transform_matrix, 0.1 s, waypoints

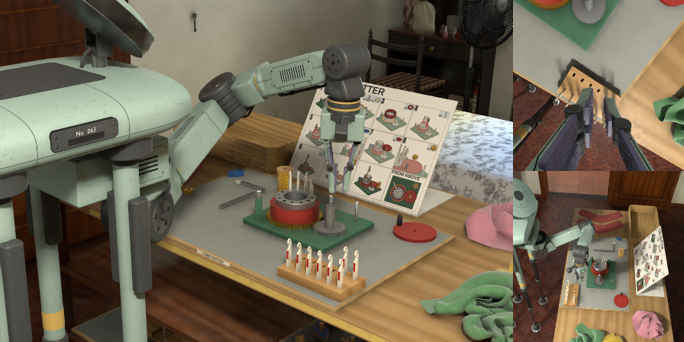R 536 -255 206, 0 0 -100, 57 -82 0, 13. Base. Camera -648 -1124 763, 69 64 -34, 68 -73 1
matrix: 0.824 0.567 0.000 0.536 0.567 -0.824 0.004 -0.255 0.002 -0.004 -1.000 0.206; gripper: 0.013
base: 0.000 0.000 0.000

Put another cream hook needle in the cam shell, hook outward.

matrix: 0.996 0.094 -0.001 0.505 0.094 -0.996 -0.002 -0.294 -0.002 0.001 -1.000 0.150
base: 0.001 0.000 0.000
